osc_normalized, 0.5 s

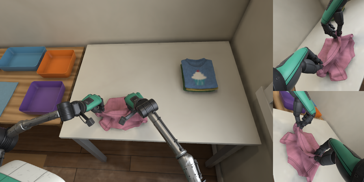R 600 -230 877, 8 6 -99, 80 59 10, 1, tips 16 38 125, 23 53 126, 4 55 125, -13 48 121, -28 49 109. L 590 -76 879, 9 -5 -99, -86 50 -10, 0, tips 15 -40 125, 22 -51 126, 3 -48 125, -13 -47 122, -28 -49 110. Base. Camera 213 -348 1642, 54 11 -84, 7 -99 -9

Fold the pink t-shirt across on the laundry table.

[0.342, -0.029, 0.104, 0.007, -0.024, -0.012, 1.00, 0.000, 0.000, 0.000, 0.000, 0.000, 0.000, 0.000, 0.000, 0.000, 0.000, 0.000, 0.000, 0.000, 0.000, 0.000, 0.363, 0.009, 0.111, -0.009, -0.022, 0.001, 1.00, 0.000, 0.000, 0.000, 0.000, 0.000, 0.000, 0.000, 0.000, 0.000, 0.000, 0.000, 0.000, 0.000, 0.000, 0.000, 0.000, 0.000, 0.000]
